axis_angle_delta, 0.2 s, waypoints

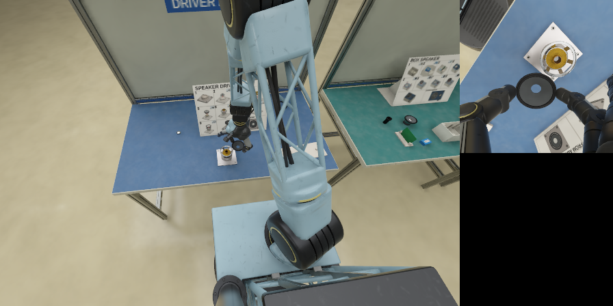R 536 80 128, 1 0 -100, 79 61 1, 64, tips 0 -45 176, 30 113 166, 0 42 178, -30 113 166. Base. Camera 8 194 916, 52 -7 -85, -13 -99 0

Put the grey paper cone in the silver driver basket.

position: 0.3 4.5 -1.0; rotation: 0.87 -0.27 0.41 0.3; gripper: 4.9; thumb: 0.0 0.3 -0.1; index: 0.0 0.0 0.0; middle: 0.0 -0.4 -0.1; ring: 0.0 0.0 0.0
base: 0.0 0.0 0.0
